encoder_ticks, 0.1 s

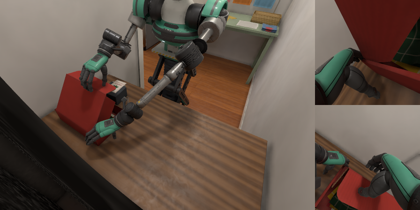R joints 38 13 -29 106 3 -85 30, 578 -88 258, 26 1 -97, 97 2 26, 60, tips 15 9 125, 21 84 125, 4 84 125, -12 85 121, -28 87 109. L joints 82 2 -136 34 24 12 93, 686 -6 59, 24 -20 -95, -72 61 -31, 96, tips 15 12 123, 21 -106 124, 4 -106 126, -13 -107 122, -28 -104 102. Torso joints 330. Base. Camera 912 417 694, -62 -36 -70, -53 85 4
2481,2193,1721,3257,2087,1081,2393,60,15,9,125,21,84,125,4,84,125,-12,85,121,-28,87,109,2982,2071,506,2437,2321,2184,3105,96,15,12,123,21,-106,124,4,-106,126,-13,-107,122,-28,-104,102,330,0,0,2048

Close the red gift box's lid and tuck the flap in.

2475,2195,1720,3259,2084,1086,2394,60,15,9,125,21,84,125,4,85,125,-12,85,121,-27,87,109,2981,2071,507,2437,2321,2184,3103,96,15,12,123,22,-105,125,4,-106,125,-13,-107,122,-28,-104,102,330,0,0,2048
